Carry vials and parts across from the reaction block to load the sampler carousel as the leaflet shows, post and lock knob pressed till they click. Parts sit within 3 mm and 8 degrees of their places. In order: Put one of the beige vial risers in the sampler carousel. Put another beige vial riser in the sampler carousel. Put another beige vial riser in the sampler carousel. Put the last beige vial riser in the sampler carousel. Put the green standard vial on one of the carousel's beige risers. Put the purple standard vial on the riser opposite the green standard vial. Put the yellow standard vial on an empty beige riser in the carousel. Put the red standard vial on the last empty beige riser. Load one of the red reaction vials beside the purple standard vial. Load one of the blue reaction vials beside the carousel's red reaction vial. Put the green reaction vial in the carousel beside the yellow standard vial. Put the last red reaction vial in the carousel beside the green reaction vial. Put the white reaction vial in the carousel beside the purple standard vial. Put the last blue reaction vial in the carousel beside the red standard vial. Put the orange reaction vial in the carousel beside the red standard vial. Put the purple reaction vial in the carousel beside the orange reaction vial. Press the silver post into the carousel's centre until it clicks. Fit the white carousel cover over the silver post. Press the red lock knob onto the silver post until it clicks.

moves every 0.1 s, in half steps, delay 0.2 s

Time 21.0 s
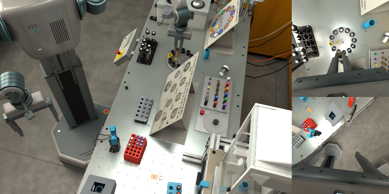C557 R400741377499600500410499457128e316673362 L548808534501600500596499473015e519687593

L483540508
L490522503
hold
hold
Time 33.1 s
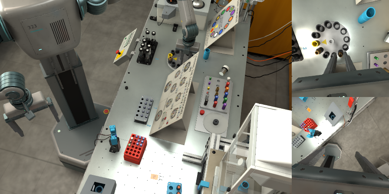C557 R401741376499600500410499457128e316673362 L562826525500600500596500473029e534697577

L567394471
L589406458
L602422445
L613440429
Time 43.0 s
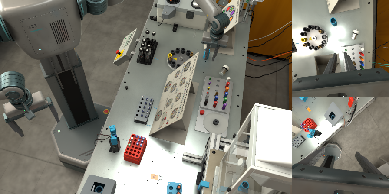C557 R400741376499600500410499457128e316673362 L593798507499600500596501473029e540699569

L536530370
L531546375
L525556392
L517560418e522532398
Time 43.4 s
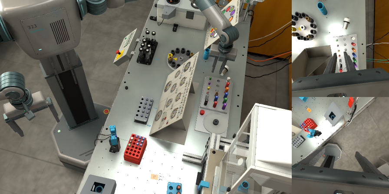C557 R400741376499600500410499457128e316673362 L600800485499600500596501473029e548705551

L509556447e512528429
L504542472e506518454
L500526488
L496514497
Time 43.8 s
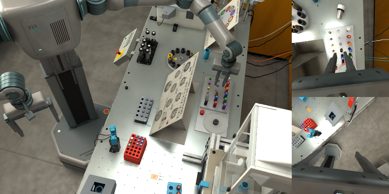C557 R401741376499600500410499457128e316673362 L603810473499600500596501473029e552711535

hold
hold
L498498500
hold
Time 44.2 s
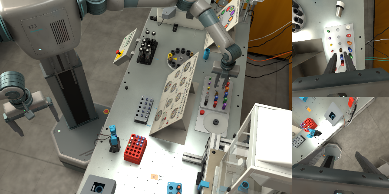C557 R400741377499600500410499457128e316673362 L603812472500600500596501473029e552712532

hold
L498512502
L500532502
L500556500
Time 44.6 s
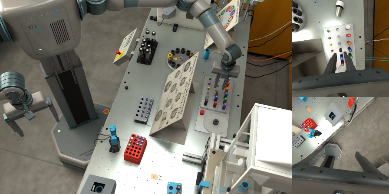C557 R400741376499600500410499457128e316673362 L603813472500600500596500473029e552712532

L500572500
L498572500
L495564503
L494550503
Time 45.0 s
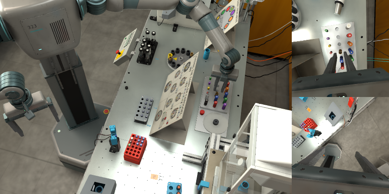C557 R400741377499600500410499457128e316673362 L603820471499600500596501473029e552715529

L494534503
hold
L496508499
hold
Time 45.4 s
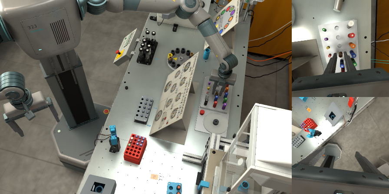C557 R400741376499600500410499457128e316673362 L603829472499600500596501473029e552720526

L498500502500500500471
hold
L498496502
hold
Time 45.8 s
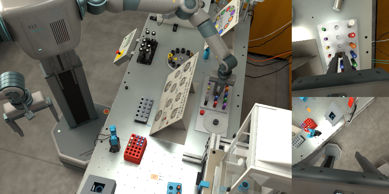C557 R400741376499600500410499457128e316673362 L603830472500600500596500473015e551720526

L496494501
L496482501
L496466499
L496444497
L498422498
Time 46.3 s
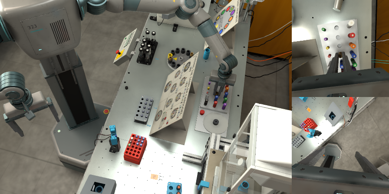C557 R401741376499600500410499457128e316673362 L603829472500600500596500473015e551720526

L499400504
L502384518
L490382543
L478390572
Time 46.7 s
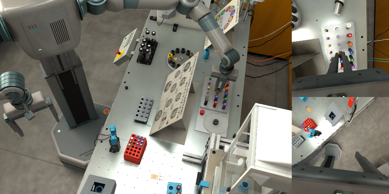C557 R400741376499600500410499457128e316673362 L603818472500600500596500473015e552716530

L462408600
L454426619
L446442628
L441458633
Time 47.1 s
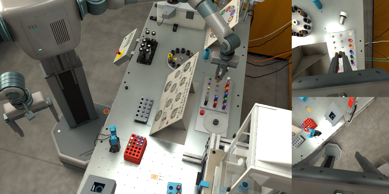C557 R401741376499600500410499457128e316673362 L600802482500600500596500473015e550708543

L437472635e445464622
L433484634e438468617
L426494631e432470612
L420500630e427466607
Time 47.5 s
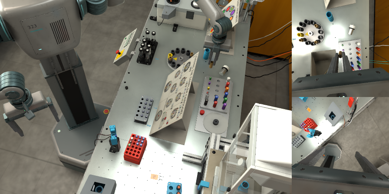C557 R400741377499600500410499457128e316673362 L593796500500600500596500473015e543701563

L411502631e419464606
L408502631e416462600
L406506626e413462593
L405512622e414466583
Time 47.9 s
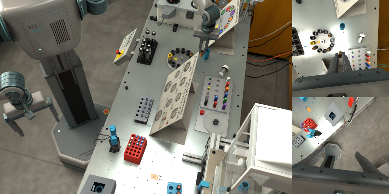C557 R400741377499600500410499457128e316673362 L581796522500600500596500473015e532696581

L407524619e415470575
L410536615e420476566
L415552607e430486555
L420564596
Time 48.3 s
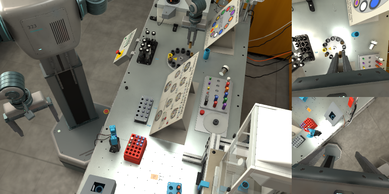C557 R400741377499600500410499457128e316673362 L569798539500600500596500473015e518690595

L437568574
L455564552
L473552533
L485538518
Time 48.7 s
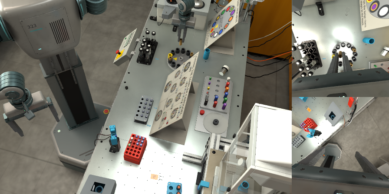C557 R400741377499600500410499457128e316673362 L556808555500600500596500473015e508688603

L493522509
hold
hold
hold
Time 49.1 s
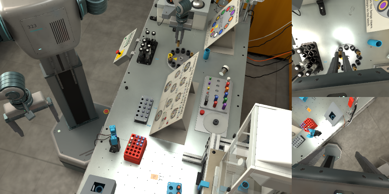C557 R401741376499600500410499457128e316673362 L554814558499600500596501473015e509690603

hold
hold
L500510500
L500524500
L502532500e513520494
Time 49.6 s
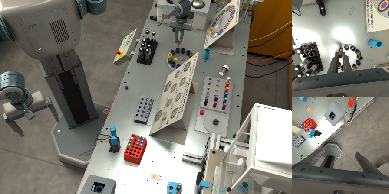C557 R400741376499600500410499457128e316673362 L554815559499600500596501473015e509690602

L502534502e515522490
L500530502
L496528499
L498530498
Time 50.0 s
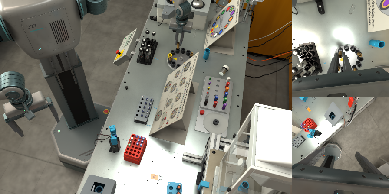C557 R400741376499600500410499457128e316673362 L554819558499600500596501473015e511692601

L498534500
L500534500
L500530500
hold
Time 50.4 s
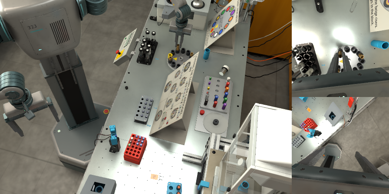C557 R400741376499600500410499457128e316674362 L554824558499600500596501473015e513694599

hold
hold
hold
hold
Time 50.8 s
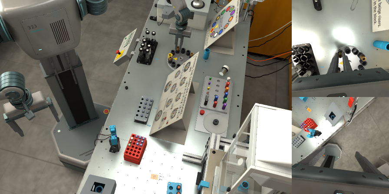C557 R401741376499600500410499457128e316674362 L554828558499600500596501473015e515696598

L498500502500500500515
L498500500500500498509
hold
L498498502
L498494502498500500500
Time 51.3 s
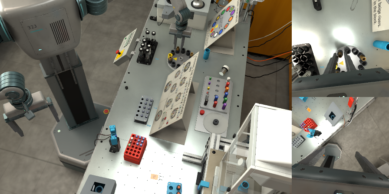C557 R400741376499600500410499457128e316674362 L555828558499600500596501473024e516696598

L498480502
L498462500e484490512
L507436491500500500500e477482517
L520418474e487480508
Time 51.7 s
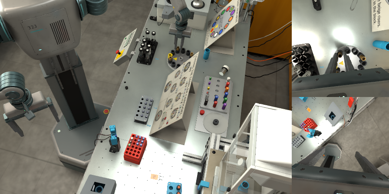C557 R400741376499600500410499457128e316674362 L555828558500600500596500473024e515696598

L542418445e512488489
L560430417e536500471
L579448396e564512446
L588464385e576524434
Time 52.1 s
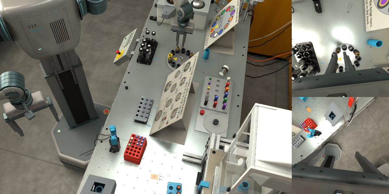C557 R400741377499600500410499457128e316673362 L557819556500600500596500473024e513693600

L593474381
L595482380
L593488383
L588496385
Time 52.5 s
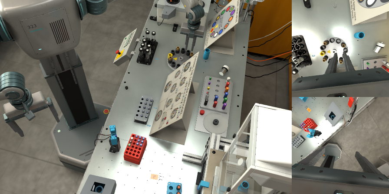C557 R401741376499600500410499457128e316673362 L570811539499600500596501473024e523695591

L588506385
L588520387
L583542394
L573560407
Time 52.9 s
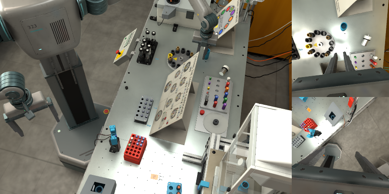C557 R400741376499600500410499457128e316673362 L585810521499600500596501473024e535700576

L552570430
L531570454
L513558476
L504542488
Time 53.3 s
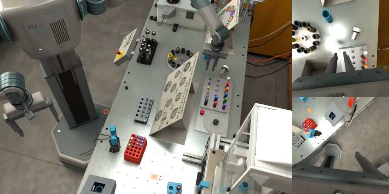C557 R401741376499600500410499457128e316673362 L597818505499600500596501473024e545705557

L499524496
hold
hold
hold
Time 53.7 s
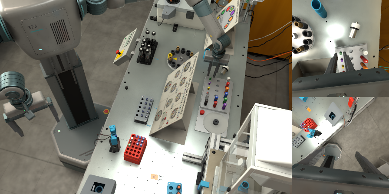C557 R400741376499600500410499457128e316673362 L599826502499600500596501473024e548709550

hold
L498512500
L500526500
L500534500
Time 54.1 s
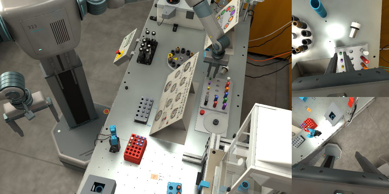C557 R400741376499600500410499457128e316673362 L599827502500600500596500473024e548709550

L500532500
L498522500
hold
hold
